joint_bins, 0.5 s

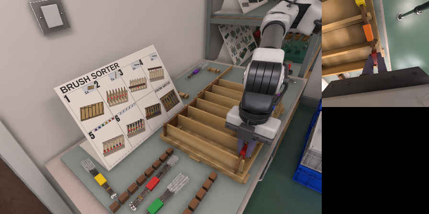R joints 17 107 -93 121 -78 79 13, 540 287 892, 1 0 -100, -100 0 -1, 12. Torso joints 596. Base. Camera 455 673 1308, 58 -57 -58, -75 -65 -10

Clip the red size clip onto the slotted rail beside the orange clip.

127 129 128 128 128 129 129 54 128 128 128 128
